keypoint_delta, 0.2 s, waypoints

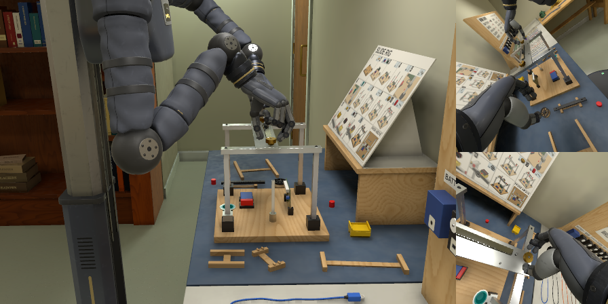R 93 278 998, -1 100 -1, 98 1 -18, 31, tips 16 24 125, 24 70 125, 6 70 125, -10 41 65, -21 39 59. L 82 320 1376, 2 99 -14, -16 14 98, 33, tips 15 -23 124, 23 -70 125, 6 -71 125, -10 -40 66, -22 -39 59. Base. Camera 1362, -1 30 95, 100 2 0

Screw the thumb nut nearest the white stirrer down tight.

R500500499502500480501499520t500500500i500500500m501500500r500499501l500500500 L500500499499500505501499496t500499500i500501500m500500500r500500500l500500499
